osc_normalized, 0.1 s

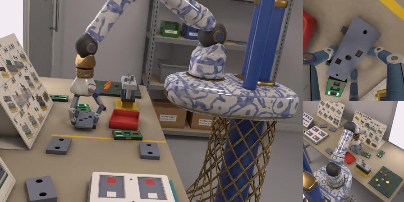R 545 142 7, 0 0 -100, 100 -8 0, 69, tips 0 -46 146, 34 22 146, -34 22 146. Base. Camera 570 1261 426, -22 -93 -29, -97 20 12

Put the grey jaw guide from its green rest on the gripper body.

[0.000, 0.000, 0.000, 0.000, 0.000, 0.000, 0.30, 0.000, 0.010, -0.002, -0.012, -0.006, -0.002, 0.005, -0.007, -0.002, 0.000, 0.000, 0.000]
